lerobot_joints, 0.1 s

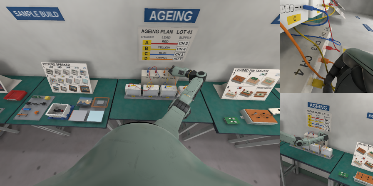R joints 42 50 46 73 -83 -151, 789 -327 983, 91 1 -42, 4 99 10, 0, tips 21 47 128, 25 62 130, 8 54 76, -13 52 68. Torso joints 605. Base. Camera 101 -1 1575, 58 -1 -81, -2 -100 0
{"j1.pos": 41.9, "j2.pos": 50.0, "j3.pos": 45.9, "j4.pos": 72.9, "j5.pos": -82.8, "j6.pos": -151.1, "grip.pos": 0, "thumb_x.pos": 20.5, "thumb_y.pos": 46.7, "thumb_z.pos": 127.9, "index_x.pos": 25.3, "index_y.pos": 62.0, "index_z.pos": 129.8, "middle_x.pos": 8.4, "middle_y.pos": 54.1, "middle_z.pos": 75.5, "ring_x.pos": -13.4, "ring_y.pos": 52.0, "ring_z.pos": 67.7, "t1.pos": 604.8, "forward.pos": 0.0, "left.pos": 0.0, "turn_left.pos": 0.0}

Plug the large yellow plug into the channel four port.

{"j1.pos": 41.9, "j2.pos": 49.8, "j3.pos": 46.3, "j4.pos": 73.0, "j5.pos": -82.9, "j6.pos": -151.0, "grip.pos": 6, "thumb_x.pos": 22.5, "thumb_y.pos": 33.2, "thumb_z.pos": 129.5, "index_x.pos": 22.8, "index_y.pos": 81.1, "index_z.pos": 130.3, "middle_x.pos": 8.3, "middle_y.pos": 52.6, "middle_z.pos": 83.6, "ring_x.pos": -13.4, "ring_y.pos": 49.9, "ring_z.pos": 75.3, "t1.pos": 604.5, "forward.pos": 0.0, "left.pos": 0.0, "turn_left.pos": 0.0}
